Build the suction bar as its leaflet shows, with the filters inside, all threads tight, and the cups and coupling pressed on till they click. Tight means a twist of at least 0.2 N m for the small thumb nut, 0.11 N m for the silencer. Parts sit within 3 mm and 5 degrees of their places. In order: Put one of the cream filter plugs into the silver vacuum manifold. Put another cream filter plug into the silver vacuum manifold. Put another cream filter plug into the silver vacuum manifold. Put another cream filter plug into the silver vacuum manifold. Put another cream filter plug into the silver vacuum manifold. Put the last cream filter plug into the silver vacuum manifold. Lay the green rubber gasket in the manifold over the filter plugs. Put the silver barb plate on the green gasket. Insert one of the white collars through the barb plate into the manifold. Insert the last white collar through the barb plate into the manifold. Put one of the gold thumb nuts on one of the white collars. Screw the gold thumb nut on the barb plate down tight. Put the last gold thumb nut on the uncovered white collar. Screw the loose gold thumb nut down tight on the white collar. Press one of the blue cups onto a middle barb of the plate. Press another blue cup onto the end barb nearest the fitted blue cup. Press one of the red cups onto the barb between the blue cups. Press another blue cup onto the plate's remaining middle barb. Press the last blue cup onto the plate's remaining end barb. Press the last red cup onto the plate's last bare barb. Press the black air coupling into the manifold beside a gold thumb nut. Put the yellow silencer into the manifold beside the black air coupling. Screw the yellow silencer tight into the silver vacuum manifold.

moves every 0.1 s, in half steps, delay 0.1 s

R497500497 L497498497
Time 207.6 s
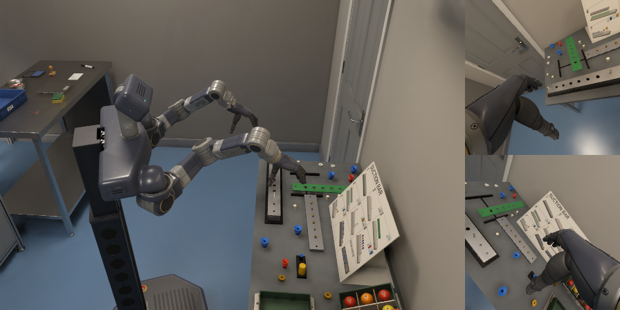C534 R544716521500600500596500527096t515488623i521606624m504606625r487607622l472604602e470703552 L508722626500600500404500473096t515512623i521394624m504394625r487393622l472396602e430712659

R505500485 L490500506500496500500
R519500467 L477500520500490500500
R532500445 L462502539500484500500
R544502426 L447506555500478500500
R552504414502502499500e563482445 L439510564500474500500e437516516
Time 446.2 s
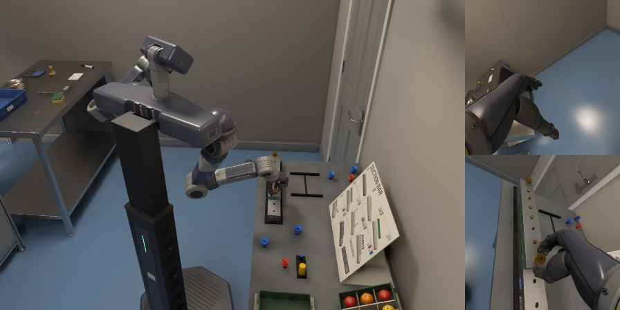C534 R542773575500600500561500580022t515528624i525564626m506565626r490540566l479539560e457746553 L400710700500600500499500400096t515512623i521394624m504394625r487393622l472396602e341699639

R499500498500502500500t500504500i499498499
Rt501503498i499494498m500497498l500500499
Rt501509497i499491498m500495497r500500497l500500498
R500502497500516500500t502514495i498488497m499492496l501500497
R499502498500556503500i498490497r500500497
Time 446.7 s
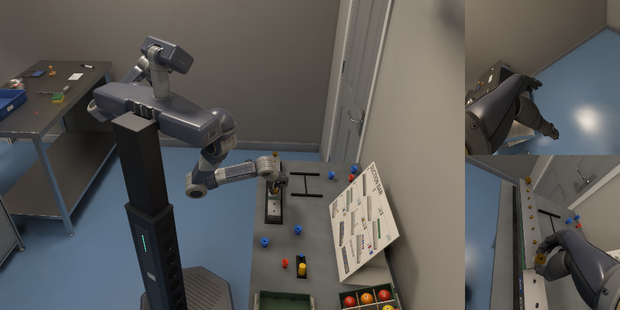C534 R542773575500600500565500576018t514530624i524562626m506562626r490540564l479539558e455745555 L400710700500600500499500400096t515512623i521394624m504394625r487393622l472396602e341699638

R499502498500590503500r500500497l501501497
R499502498498602501500m500494497r500500497
R499502498497598500500r500500497l500500498
R500500497499584498500r500500497l500500498
R500500497499574498500
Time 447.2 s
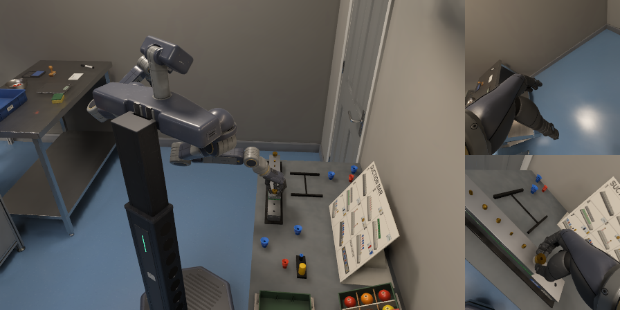C534 R542773575499600500600501500017t514530624i524562626m506562625r490540560l479539554e440716582 L400710700500600500499500400096t515512623i521394624m504394625r487393622l472396602e341699639

R500500497498570501500r500501497l500501498
R500500500498568501500e543384574
R501500502500564500500
R501500502500564500500r499501499l500501499e518500511
R502500499500578500500
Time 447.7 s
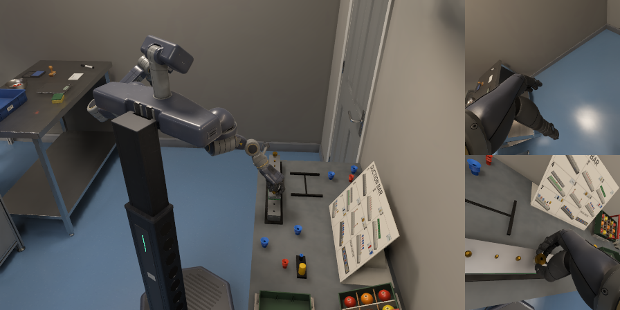C534 R542773576499600501581502441017t513530624i524562626m506562625r490541557l479541552e448694597 L400710700500600500499500400096t515512623i521394624m504394625r487393622l472396602e341699638

R502500499500594500500
R503500500498602501500t505514496r500501499l500501499
R504500499498604501500e594500534
R503500497498606501500
R503500497500606500500e614486527
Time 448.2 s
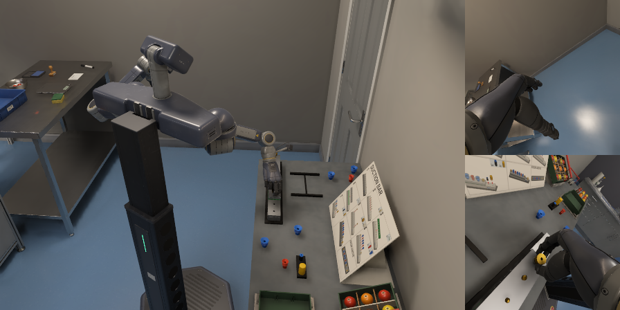C534 R542773576499600500500500400017t513530624i524562626m506562625r490542556l478542551e468697604 L400710700500600500499500400096t515512623i521394624m504394625r487393622l472396602e341699638

R505500496501606502500
R505500496501606502500e616476510
R505500496501606502500e616466502
R505500496501606502500e608468493
R503500495500606500500
